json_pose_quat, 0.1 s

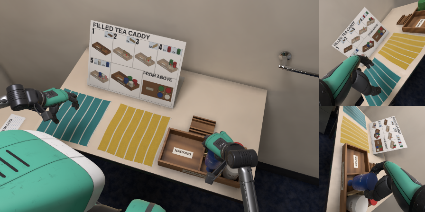R 431 -335 146, 21 -16 -97, 61 79 0, 51, tips 15 12 124, 24 79 125, 6 79 125, -10 43 56, -22 42 51. L 410 220 183, 1 0 -100, -93 38 0, 70, tips 15 -4 125, 24 -89 125, 6 -89 126, -10 -41 66, -22 -39 60. Base. Camera -45 -282 1072, 54 17 -82, 30 -95 0
{"right": {"position": [0.431, -0.335, 0.146], "rotation": [0.123, 0.322, 0.938, -0.041], "gripper": 0.051, "thumb": [0.015, 0.012, 0.124], "index": [0.024, 0.079, 0.125], "middle": [0.006, 0.079, 0.125], "ring": [-0.010, 0.043, 0.056], "little": [-0.022, 0.042, 0.051]}, "left": {"position": [0.410, 0.220, 0.183], "rotation": [0.003, -0.558, 0.830, -0.001], "gripper": 0.070, "thumb": [0.015, -0.004, 0.125], "index": [0.024, -0.089, 0.125], "middle": [0.006, -0.089, 0.126], "ring": [-0.010, -0.041, 0.066], "little": [-0.022, -0.039, 0.060]}, "base": [0.000, 0.000, 0.000]}

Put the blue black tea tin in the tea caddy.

{"right": {"position": [0.431, -0.335, 0.141], "gripper": 0.037, "thumb": [0.015, 0.026, 0.123], "index": [0.023, 0.072, 0.125], "middle": [0.006, 0.072, 0.124], "ring": [-0.010, 0.043, 0.055], "little": [-0.021, 0.041, 0.052]}, "left": {"index": [0.024, -0.088, 0.125], "ring": [-0.010, -0.041, 0.065], "little": [-0.021, -0.039, 0.060]}}
